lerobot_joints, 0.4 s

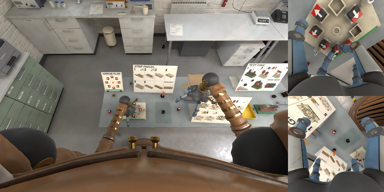R joints -83 -41 72 123 40 -104 -63, 461 -365 296, 0 0 -100, 0 100 0, 195, tips 0 -110 179, 109 0 179, 0 109 179, -109 0 179. L joints -17 -9 1 94 0 -85 106, 446 139 50, 0 0 -100, 1 -100 0, 18, tips 0 18 177, 116 0 177, 0 -19 177, -120 0 176. Torso joints 741. Base. Head 0 63. Camera 97 -3 1105, 45 0 -89, 0 -100 0
{"right_j1.pos": -82.8, "right_j2.pos": -41.1, "right_j3.pos": 72.0, "right_j4.pos": 122.7, "right_j5.pos": 40.1, "right_j6.pos": -103.7, "right_j7.pos": -62.5, "right_grip.pos": 100, "right_thumb_x.pos": 0.0, "right_thumb_y.pos": -109.6, "right_thumb_z.pos": 178.9, "right_index_x.pos": 109.4, "right_index_y.pos": -0.1, "right_index_z.pos": 179.0, "right_middle_x.pos": 0.0, "right_middle_y.pos": 109.4, "right_middle_z.pos": 179.0, "right_ring_x.pos": -109.4, "right_ring_y.pos": -0.1, "right_ring_z.pos": 179.0, "left_j1.pos": -17.0, "left_j2.pos": -9.1, "left_j3.pos": 1.3, "left_j4.pos": 94.1, "left_j5.pos": 0.2, "left_j6.pos": -85.1, "left_j7.pos": 106.3, "left_grip.pos": 9, "left_thumb_x.pos": 0.0, "left_thumb_y.pos": 18.2, "left_thumb_z.pos": 177.4, "left_index_x.pos": 116.0, "left_index_y.pos": 0.1, "left_index_z.pos": 176.8, "left_middle_x.pos": 0.2, "left_middle_y.pos": -19.4, "left_middle_z.pos": 177.4, "left_ring_x.pos": -120.2, "left_ring_y.pos": 0.0, "left_ring_z.pos": 175.6, "t1.pos": 741.1, "forward.pos": 0.0, "left.pos": 0.0, "turn_left.pos": 0.0, "pan.pos": -0.1, "tilt.pos": 63.0}

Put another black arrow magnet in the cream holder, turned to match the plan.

{"right_j1.pos": -82.8, "right_j2.pos": -41.1, "right_j3.pos": 72.0, "right_j4.pos": 122.7, "right_j5.pos": 40.1, "right_j6.pos": -103.6, "right_j7.pos": -62.5, "right_grip.pos": 100, "right_thumb_x.pos": 0.0, "right_thumb_y.pos": -109.6, "right_thumb_z.pos": 178.9, "right_index_x.pos": 109.3, "right_index_y.pos": -0.1, "right_index_z.pos": 179.0, "right_middle_x.pos": 0.0, "right_middle_y.pos": 109.3, "right_middle_z.pos": 179.0, "right_ring_x.pos": -109.3, "right_ring_y.pos": -0.1, "right_ring_z.pos": 179.0, "left_j1.pos": -17.0, "left_j2.pos": -9.1, "left_j3.pos": 1.3, "left_j4.pos": 93.9, "left_j5.pos": 0.2, "left_j6.pos": -84.8, "left_j7.pos": 106.3, "left_grip.pos": 2, "left_thumb_x.pos": 0.0, "left_thumb_y.pos": 5.2, "left_thumb_z.pos": 169.4, "left_index_x.pos": 116.5, "left_index_y.pos": 0.1, "left_index_z.pos": 176.4, "left_middle_x.pos": 0.2, "left_middle_y.pos": -0.3, "left_middle_z.pos": 166.4, "left_ring_x.pos": -119.2, "left_ring_y.pos": 0.0, "left_ring_z.pos": 175.6, "t1.pos": 741.1, "forward.pos": 0.0, "left.pos": 0.0, "turn_left.pos": 0.0, "pan.pos": -0.1, "tilt.pos": 63.0}
